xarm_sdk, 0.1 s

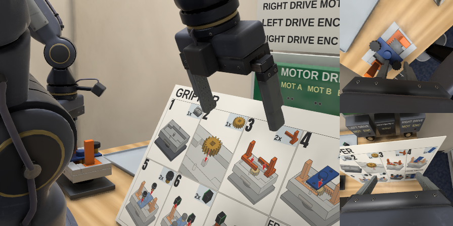R 351 -240 272, 43 0 -91, -1 -100 0, 110. L 303 241 100, 0 0 -100, -80 -60 0, 40. Base. Camera -29 -571 379, 61 76 -22, 79 -62 1
right.set_servo_cartesian([351.5, -240.4, 271.8, -179.8, -25.2, -0.4])
right.set_gripper_position(850)
left.set_servo_cartesian([303.5, 240.9, 99.9, -179.9, 0.2, -53.4])
left.set_gripper_position(312)
base.move(0.0, 0.0, 0.0)

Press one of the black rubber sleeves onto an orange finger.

right.set_servo_cartesian([351.5, -240.4, 271.8, -179.8, -25.1, -0.4])
left.set_servo_cartesian([302.9, 241.2, 103.0, -179.9, 0.2, -53.5])
